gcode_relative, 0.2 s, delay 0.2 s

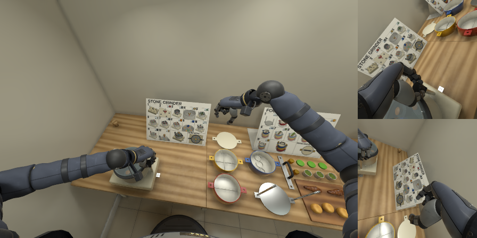R 530 -200 377, 0 0 -100, 70 71 0, 27, tips 14 18 124, 15 75 126, 6 44 74, -10 40 66, -22 39 60. L 408 150 174, 0 0 -100, -75 66 0, 17, tips 17 -28 124, 24 -57 125, 7 -63 125, -10 -43 56, -22 -42 51. Base. Head 0 49. Camera 128 -1 831, 66 0 -75, 0 -100 0

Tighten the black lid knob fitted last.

T1 G91 G1 X0.0 Y0.0 Z0.0 A0.0 B0.0 C0.0 S27.1
T2 G91 G1 X0.4 Y-0.4 Z0.0 A0.0 B0.0 C-0.5 S1.6
